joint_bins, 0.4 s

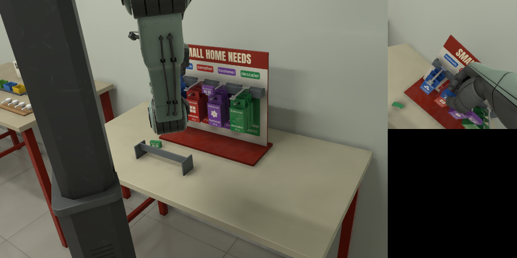R joints -80 24 109 -23 -102 26, 248 559 1079, 1 -2 -100, 75 66 0, 8, tips 19 41 148, 30 68 150, 8 69 149, -13 52 67. Torso joints 745. Base. Camera -78 -659 1522, 26 84 -47, 94 -34 -9

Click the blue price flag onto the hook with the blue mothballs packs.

116 154 81 117 137 161 0 128 128 128 128 128 128 128 128 128 128 128 128 128 128 128 128
